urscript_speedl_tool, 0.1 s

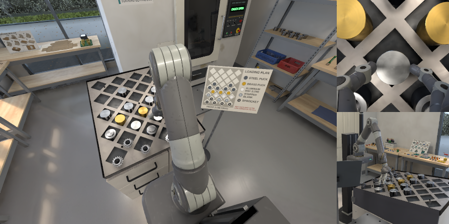R -80 743 632, -17 92 35, 89 0 45, 68, tips 0 -46 176, 30 126 156, 0 45 178, -30 126 155. Base. Head -27 48. Camera 797, 0 74 67, 100 0 0

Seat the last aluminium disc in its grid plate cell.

speedl(in_tool([0.000, 0.000, 0.000, 0.00, 0.00, 0.00]), a=5)
rq_move(166)
set_thumb([0.000, 0.000, 0.000])
set_index([0.000, 0.000, 0.000])
set_middle([0.000, 0.000, 0.000])
set_ring([0.000, 0.000, 0.000])
set_base([0.000, 0.000, 0.00])
set_head([0.00, 0.00])
